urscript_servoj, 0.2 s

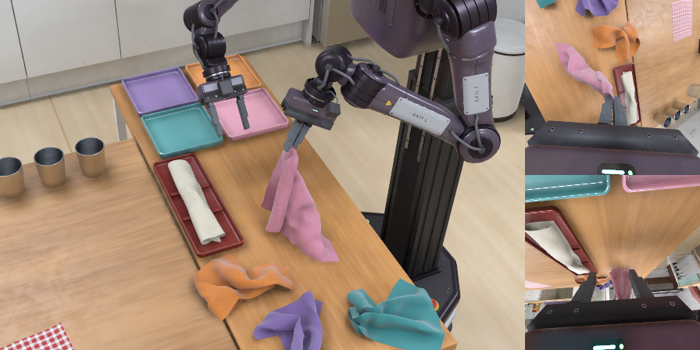R joints 24 48 -42 95 -64 3 20, 423 -110 118, 0 71 -70, -100 1 0, 60. L joints -13 13 -18 138 -27 -98 -59, 389 129 232, 45 3 -89, 86 -30 42, 2. Torso joints 791. Base. Camera 1023 1300 1339, -33 -67 -67, -91 42 3
servoj([0.4115, 0.8379, -0.7341, 1.6553, -1.1125, 0.0580, 0.3544]) # right
rq_move(117) # right
servoj([-0.2323, 0.2305, -0.3162, 2.4075, -0.4646, -1.7024, -1.0285]) # left
rq_move(251) # left
set_torso([0.791])
set_base([0.000, 0.000, 0.0000])

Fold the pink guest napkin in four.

servoj([-0.1721, 0.2339, -0.3417, 2.4196, -0.4483, -1.7109, -0.9575]) # left
rq_move(248) # left
set_base([0.000, 0.000, -0.0001])
